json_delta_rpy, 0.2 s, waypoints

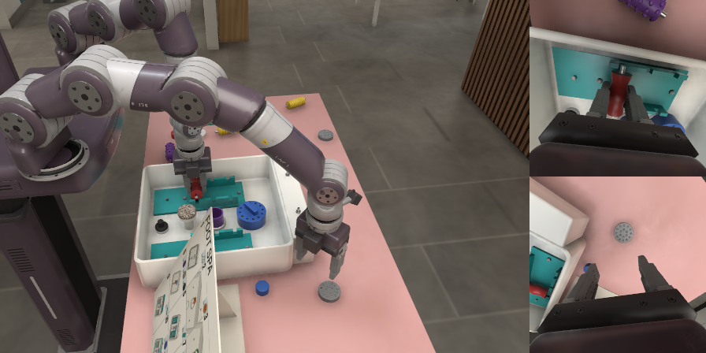R 566 -347 914, 0 0 -100, 71 -71 0, 70. L 309 -6 846, 0 5 -100, 100 1 0, 30. Base. Camera 383 -887 1637, 10 75 -66, 99 -13 0

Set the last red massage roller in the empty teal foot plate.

{"right": {"position": {"x": -0.2, "y": 0.1, "z": 0.1}, "rotation": {"roll": -0.1, "pitch": -0.1, "yaw": 0.0}}, "left": {"position": {"x": 0.7, "y": -0.2, "z": -2.1}, "rotation": {"roll": 0.1, "pitch": 0.1, "yaw": 0.0}, "grip": 0.27}, "base": {"forward": -0.2, "left": 0.0, "turn_left": 0.0}}
